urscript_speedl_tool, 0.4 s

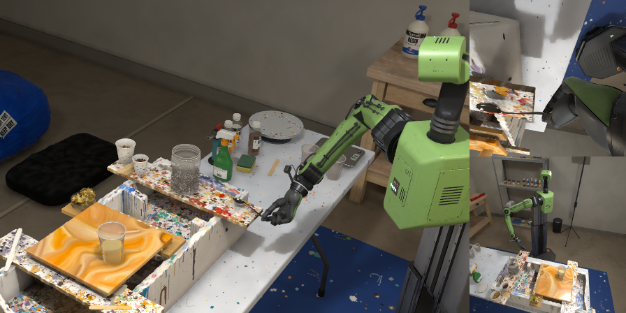R 200 1262 1718, -80 4 -60, 14 98 -12, 0, tips 14 41 124, 17 51 125, 6 44 66, -10 41 58. Camera 1473, 4 52 86, 100 -8 0

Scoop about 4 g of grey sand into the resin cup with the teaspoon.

speedl(in_tool([-0.008, -0.065, -0.001, -0.07, -0.52, 0.00]), a=5)
rq_move(254)
set_thumb([0.000, 0.000, 0.000])
set_index([0.000, 0.000, 0.000])
set_middle([0.000, 0.003, -0.006])
set_ring([0.000, 0.004, -0.005])
